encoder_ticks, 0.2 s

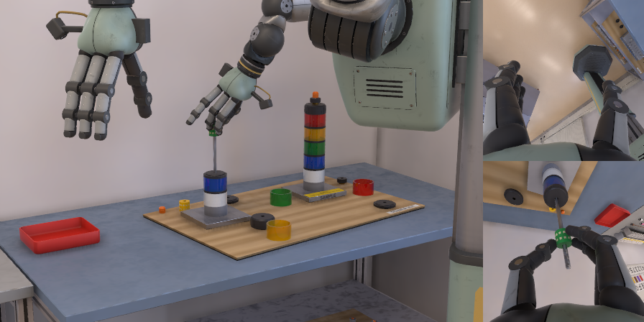R joints 86 70 -89 124 -65 -26 55, 548 -306 241, 53 5 -85, 10 99 12, 21, tips 0 -19 144, 23 12 144, 0 20 147, -23 78 145. L joints 14 130 -6 127 -72 36 -144, 338 446 406, 0 0 -100, 0 -100 0, 126, tips 0 76 145, 23 -74 147, 0 -74 147, -23 -74 147. Torso joints 797. Base. Camera -246 1357 608, 39 -89 -24, -92 -40 0
3022,2847,1037,3458,1305,1752,2674,21,0,-19,144,23,12,144,0,20,147,-23,78,145,2206,3524,1984,3497,1226,2462,412,126,0,76,145,23,-74,147,0,-74,147,-23,-74,147,797,0,0,2048

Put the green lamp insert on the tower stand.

2957,2845,1015,3436,1390,1705,2619,7,0,-14,142,23,12,144,0,11,144,-23,78,145,2206,3523,1984,3497,1226,2462,412,126,0,76,145,23,-74,147,0,-74,147,-23,-74,147,797,0,0,2048
